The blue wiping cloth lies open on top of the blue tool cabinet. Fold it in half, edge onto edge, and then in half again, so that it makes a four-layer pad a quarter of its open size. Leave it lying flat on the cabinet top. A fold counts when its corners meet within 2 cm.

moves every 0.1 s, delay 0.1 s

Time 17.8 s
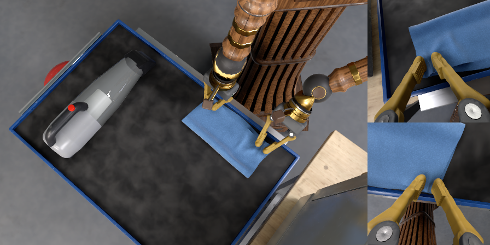C573 R519748343486598485428500570016e537621374 L553747310446565447430500571017e644675369

R493500508 L509503499
R491500510 L512502497
R489500512 L514502495
R487500514 L515502494
R486499514 L515502494
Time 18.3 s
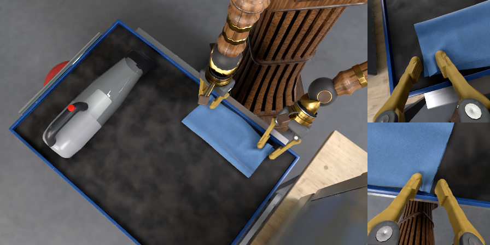C573 R516748346486598485428500570027e534620375 L556747307446566447430500571027e645674368

R487496512 L513498496
R490491509501500500496 L511492500
R494484501503500498500 L512479507502500497500
R497478493505500495500 L515467514504500495500e498458503
R497477483507500493500 L522457522506500494500e505446505
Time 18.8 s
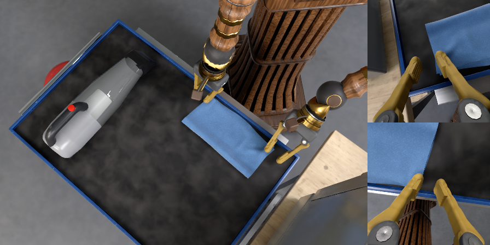C573 R513745348487598487428500570022e529618377 L560743304447566447430500571026e647670368

R498480475508500492500 L529454529507500493500e513443508
R498487474509500492500 L536455535507500493500
R499493478509500492500 L540457539507500493500
R499498487 L544462542507500492500
R499499494503500496500 L545468544507500492500
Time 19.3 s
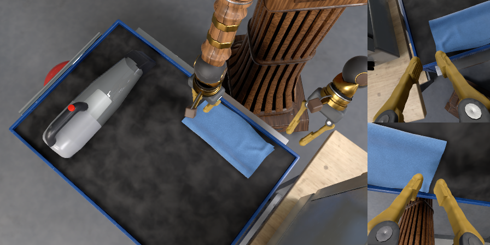C573 R512740339498600498428500570022e529617379 L572725314453574453430500571026e654646372

L540477541508500492500
L533486535507500493500
R499499501500500500500 L521493524
R499500501 L511498515503501497500
L504500508
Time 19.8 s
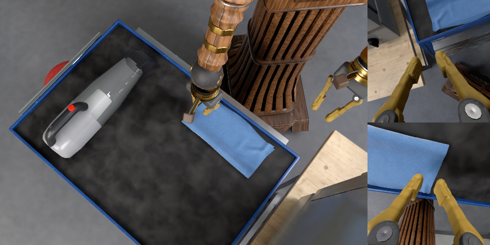C573 R512740338500600500428500570022e527618378 L585717326459582459430500571026e665631379

L501500505501500499500
hold
hold
R499509502
R499519502
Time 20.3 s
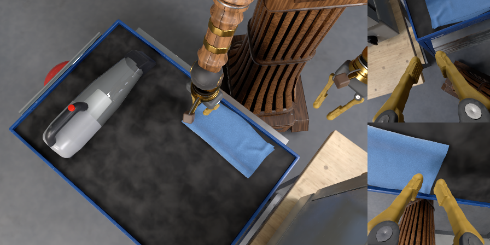C573 R512740338500600500428500570022e527619377 L586717327460583461430500571026e666630379

R499525502
R499524501
R499518502
R499512502
R501507501
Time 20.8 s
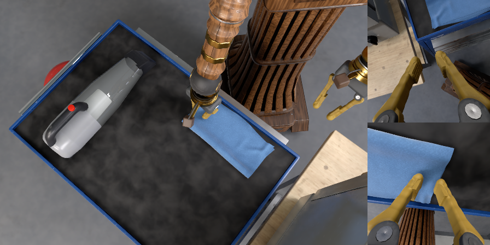C573 R512749338500600501428500570022e525624373 L586717326460583461430500571026e666630379

R502503499499500500490
R503504498500500500490
R504504497500500500490
R503503498500500500495
R503504498500500500494
